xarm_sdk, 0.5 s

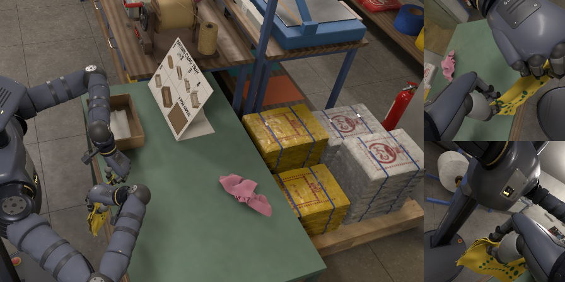R 288 -154 1028, -25 22 -94, -71 62 33, 1, tips 15 32 125, 24 48 125, 7 49 126, -10 43 56, -22 42 51. L 375 -54 1027, -22 18 -96, -72 64 28, 0, tips 13 -35 125, 26 -48 125, 5 -50 125, -10 -43 56, -22 -42 51. Base. Camera 227 -1038 2270, 32 62 -72, 93 -36 11
right.set_servo_cartesian([287.7, -153.6, 1028.3, 160.6, -0.1, -131.4])
right.set_gripper_position(10)
right.move_thumb(14.5, 32.0, 124.6)
right.move_index(23.8, 47.6, 124.8)
right.move_middle(6.8, 48.7, 126.3)
right.move_ring(-9.8, 42.5, 56.3)
right.move_little(-22.0, 41.9, 51.0)
left.set_servo_cartesian([375.0, -53.9, 1027.2, 163.6, -0.3, -131.4])
left.set_gripper_position(0)
left.move_thumb(12.9, -34.6, 124.7)
left.move_index(26.3, -48.5, 125.2)
left.move_middle(4.5, -50.5, 125.1)
left.move_ring(-9.8, -42.8, 55.9)
left.move_little(-22.0, -42.0, 51.3)
base.move(0.0, 0.0, 0.0)

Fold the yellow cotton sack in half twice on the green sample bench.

right.set_servo_cartesian([270.5, -164.6, 1028.3, 158.3, -0.4, -128.0])
right.set_gripper_position(0)
right.move_thumb(17.5, 56.9, 115.4)
right.move_index(20.4, 37.4, 119.8)
right.move_middle(4.8, 36.0, 118.8)
right.move_ring(-9.9, 42.4, 56.4)
right.move_little(-21.4, 41.1, 51.5)
left.set_servo_cartesian([351.2, -57.8, 1027.5, 161.1, 0.1, -128.0])
left.move_thumb(17.0, -59.7, 114.8)
left.move_index(20.5, -37.4, 120.4)
left.move_middle(5.0, -39.6, 119.1)
left.move_ring(-9.9, -42.4, 56.0)
left.move_little(-21.4, -41.3, 51.5)
